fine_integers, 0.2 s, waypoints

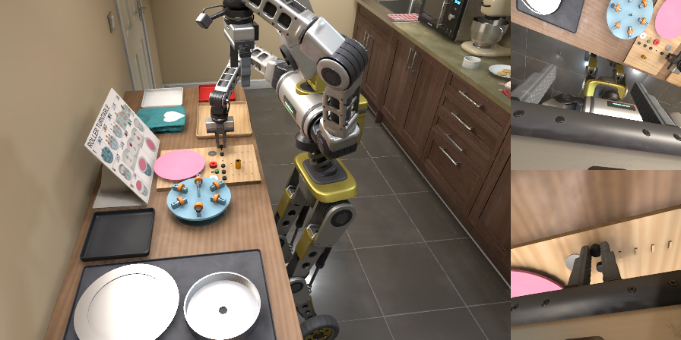R 290 -299 44, 0 0 -100, -99 15 0, 15. L 307 152 548, 0 0 -100, 0 -100 0, 110. Base. Camera 506 1025 921, -21 -77 -60, -96 26 0
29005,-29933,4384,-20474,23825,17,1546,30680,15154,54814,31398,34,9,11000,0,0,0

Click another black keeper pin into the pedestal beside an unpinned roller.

29105,-29943,6384,-20475,23829,15,46,30679,15158,54815,31398,34,9,11000,7,6,1
